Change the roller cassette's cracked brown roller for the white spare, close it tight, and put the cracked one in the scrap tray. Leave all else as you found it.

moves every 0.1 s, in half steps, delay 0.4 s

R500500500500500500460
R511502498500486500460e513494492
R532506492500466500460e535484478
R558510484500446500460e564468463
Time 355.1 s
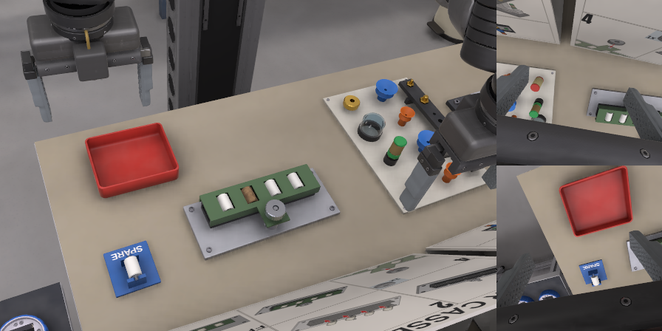C552 R465621361500600500594500533110e407539360 L573617334500600500406500467110e576584409

R579514479500432500465e590460455
R591516474500422500500e606464456
R594516473500416500500e607482465
R596516474500410500500e602498474
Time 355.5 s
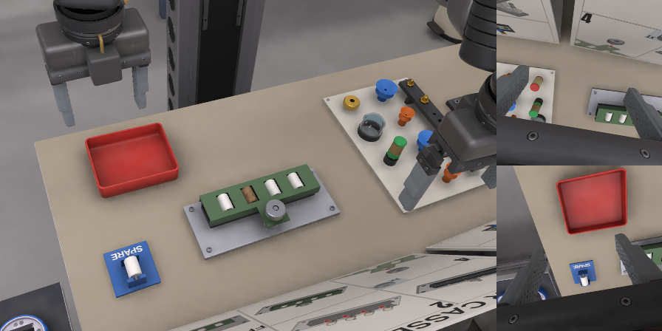C552 R473623359500600500581500558058e414536356 L573617334500600500406500467110e576584409

R596516474499406497500e598504481
R596518474499406497500e596502486
R596518474498406499500
R596516474500412500500
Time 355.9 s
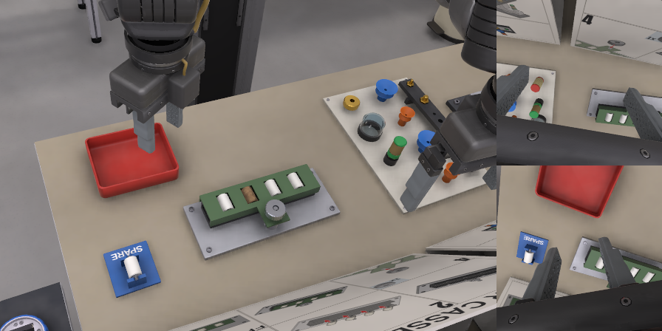C552 R493626353499600500532500595045e436532349 L573617334500600500406500467110e576584409

R596518474500416500500
R586518477498424499500
R572516482498432499500
R546520488498452499500
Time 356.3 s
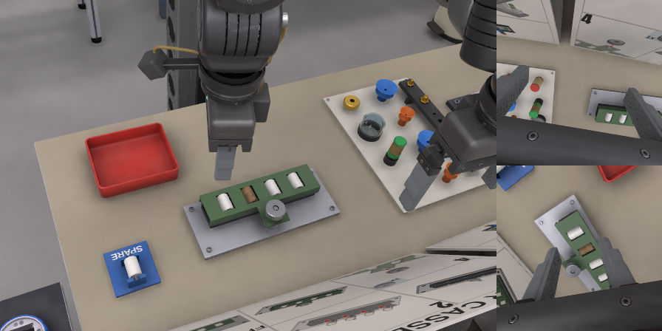C552 R510630348500600501475499597045e457532347 L573617334500600500406500467110e576584409

R523524493499474497500
R505522498501490498500
hold
hold
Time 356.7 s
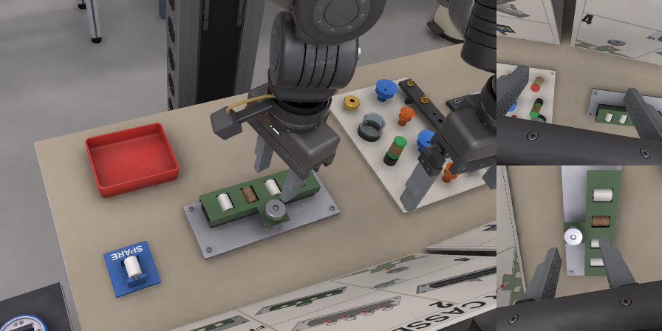C552 R526634345500600500434500575045e473534349 L574617334500600500406500467110e576584409

hold
hold
hold
R498520499
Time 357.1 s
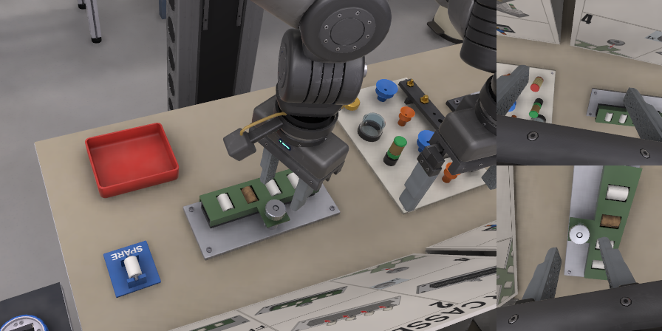C552 R526637344500600501430500572045e474536349 L573617334500600500406500467110e576584409

R496538499
R496550499499500502500
R499546497
R500538500
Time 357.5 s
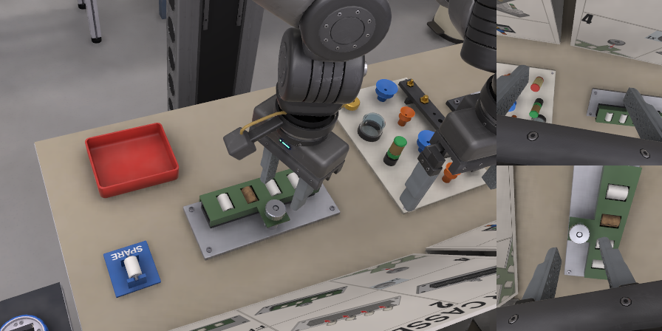C552 R526638344501600500430500572045e474536349 L573617334500600500406500467110e576584409

R500526500
R499514502
hold
R500500500
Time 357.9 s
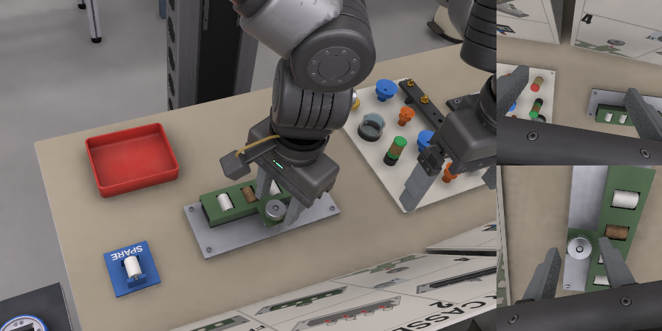C552 R526647344500600500431499572045e476543350 L573617334500600500406500467110e576584409

R500500500500500500460
R500500500500500500460
R500498500500500500460
R500498500500500500467
hold
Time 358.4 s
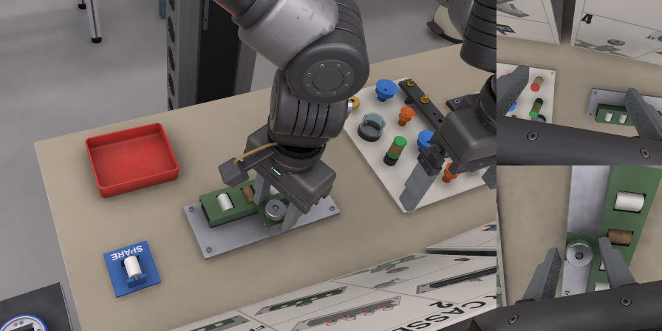C552 R526649344500600500430500572045e476545351 L573617334500600500406500467110e576584409

hold
hold
hold
hold
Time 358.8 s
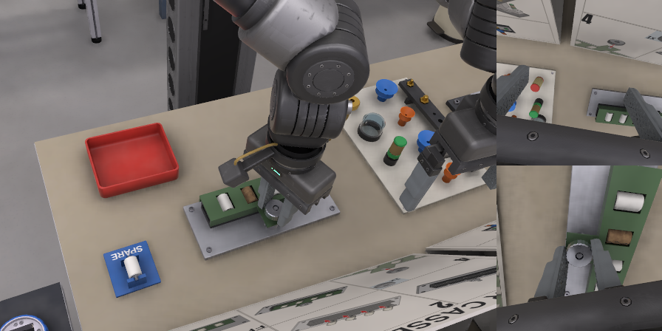C552 R526649344500600500430500572028e476545351 L573617334500600500406500467110e576584409

hold
R500498500500456500500
R500498500500410500500
R500498500500390500500
R500498500500390500500
R500498500500388500500e506482500
R500498500501386498500e503494499
R500498500501390498500e503494499
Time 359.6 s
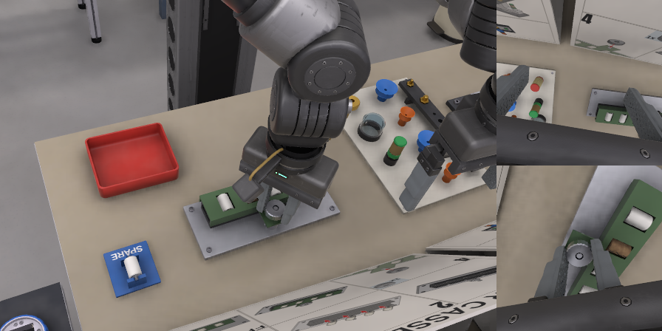C552 R526649344500600500404500529027e478542351 L573617334500600500406500467110e576584409

R500498500501390498500e498494499
R500498500500388500500e494502500
R500498500500386500500
R500498500500388500500e500498500
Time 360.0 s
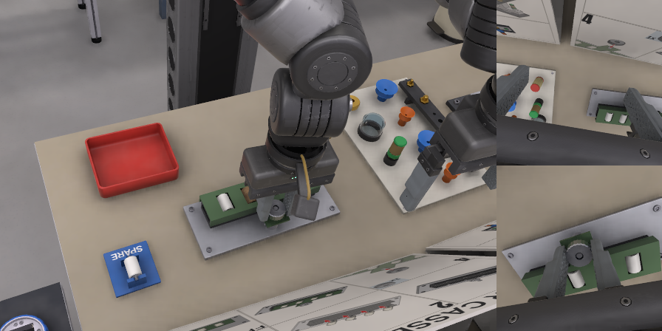C552 R526649344500600500418500443027e480539351 L573617334500600500406500467110e576584409

R498498499500388500500e496506499
R498498499500388500500
R498498499500386500500e500494500
R498498499500388500500e496504499
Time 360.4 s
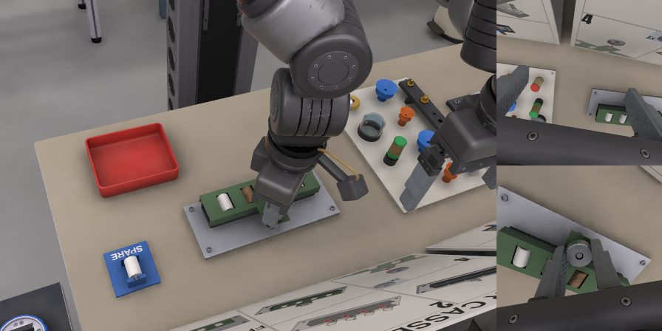C552 R526649344500600500475500403027e480539351 L573617334500600500406500467110e576584409

R498498499500388500500
R499498497500388500500
R499498497500396500514
R499498497500432500509
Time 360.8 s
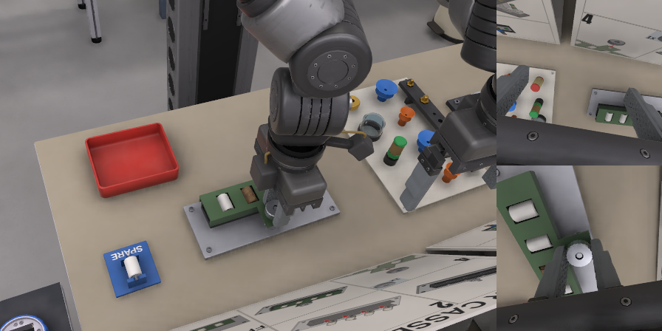C552 R526649344500600500561500421027e480539351 L573617334500600500406500467110e576584409

R499498497500474500500
hold
R499500502500508500500
R501500503500546500500
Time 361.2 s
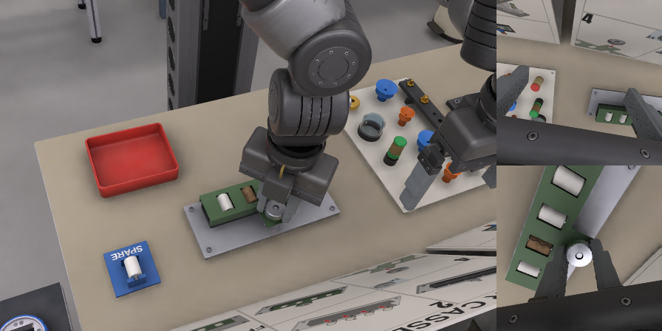C552 R526649344500600500595500468036e483535351 L573617334500600500406500467110e576584409

R501500503500586500500
R500500500500608500500
R500500500500612500500
R498502499500612500500
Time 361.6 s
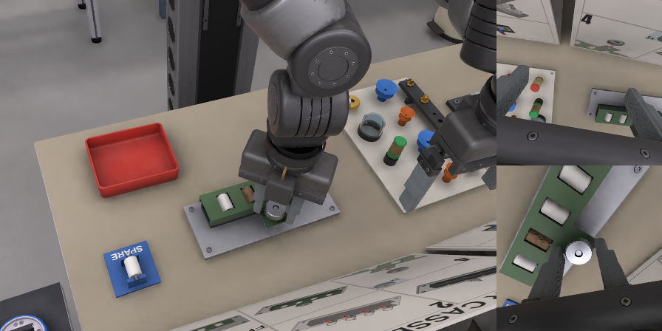C552 R526649344500600500590500457036e482536351 L573617334500600500406500467110e576584409

R500500500500612500500
R500500500500614500500
R500500500499614502500
R500500500500612500500
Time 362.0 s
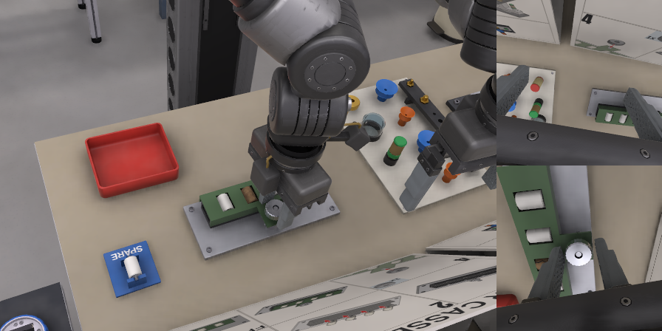C552 R526649344500600500523500403036e477542350 L573617334500600500406500467110e576584409

R502500501500612500500
R499500502500612500500
R500500500500612500500
R500500500500612500500
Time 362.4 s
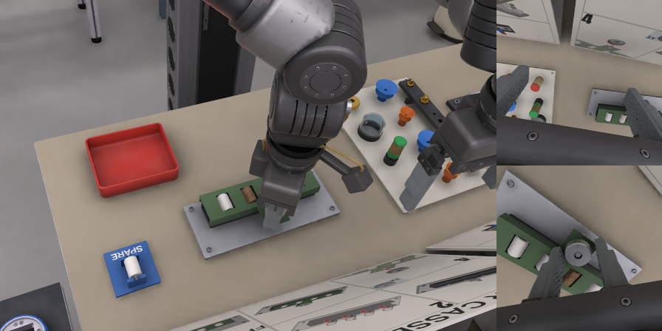C552 R526649344500600500453500411036e474548351 L573617334500600500406500467110e576584409

R502500501500612500500
R500500500500612500500e499506502
R499500502500612500500
R500498500500614500500e503496499
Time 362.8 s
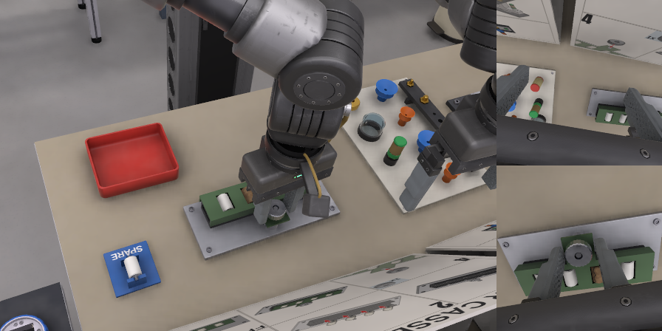C552 R526649344500600500404500473036e471554352 L573617334500600500406500467110e576584409

R499500502500614500500e503498499
R500500500500612500500e504496499
R500500500500612500500e504496499
R500500500500612500500e502500501
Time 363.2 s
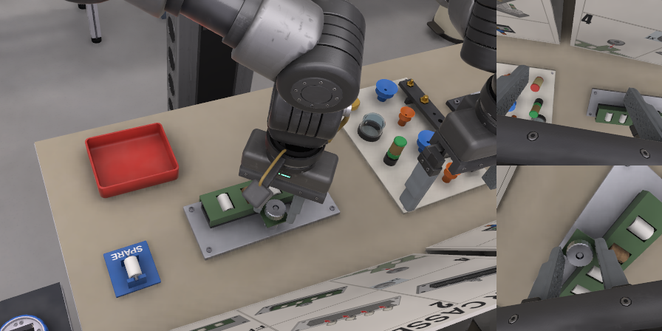C552 R526649344500600500414500552036e471556352 L573617334500600500406500467110e576584409

R500500500500612500500e504498499
R500500500500614500500
R500498500500612500500e500500500
R499500502501612498500e501498498
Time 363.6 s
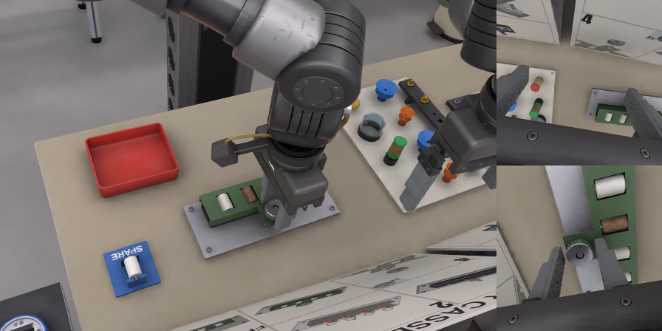C552 R526649344500600499478501598036e471555352 L573617334500600500406500467110e576584409

R500498500501612498500e499494497
R500500500500614500500
R500500500500606500500
R499500502500568500500
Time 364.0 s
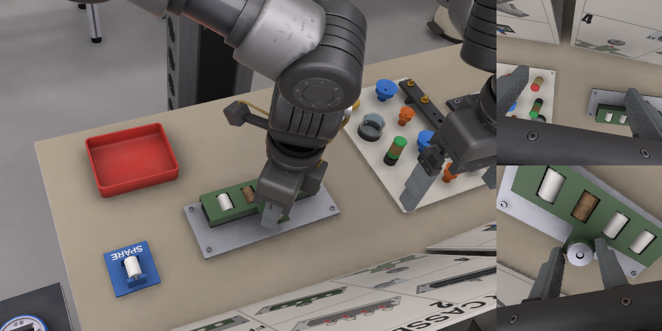C552 R526649344500600500556500583036e471555352 L573617334500600500406500467110e576584409

hold
R500500500500504500500
R502500501500500500464
hold
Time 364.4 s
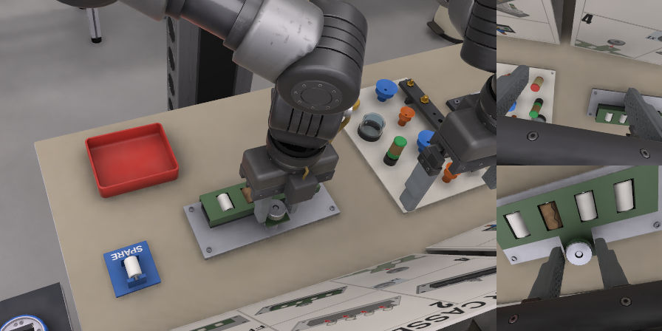C552 R526649344500600500596500528036e470558353 L573617334500600500406500467110e576584409

hold
hold
hold
hold
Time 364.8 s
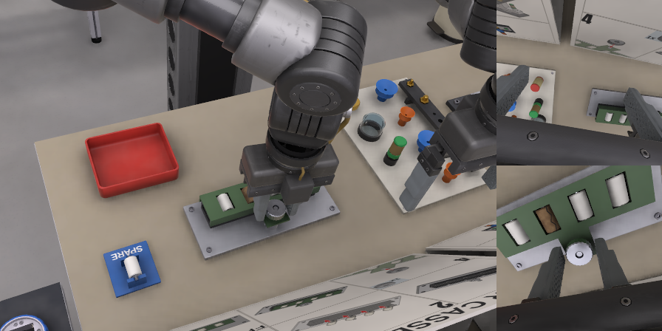C552 R526649344500600500597500526035e471558353 L573617334500600500406500467110e576584409

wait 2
R500500500500454500500e499484496
R500500500500410500500
R500500500500388500500
R500500500500388500500
R498500499500386500500e509468492
